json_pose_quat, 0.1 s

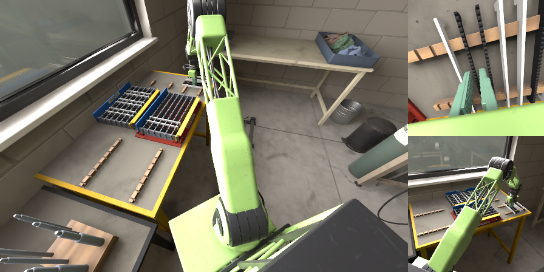R 965 -252 5, 0 0 -100, 73 -68 0, 15. Base. Camera 9 159 627, 58 -30 -76, -46 -89 0
{"arm": {"position": [0.965, -0.252, 0.005], "rotation": [0.001, 0.916, 0.401, 0.000], "gripper": 0.015}, "base": [0.000, 0.000, 0.000]}

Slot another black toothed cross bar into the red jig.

{"arm": {"gripper": 0.000}}
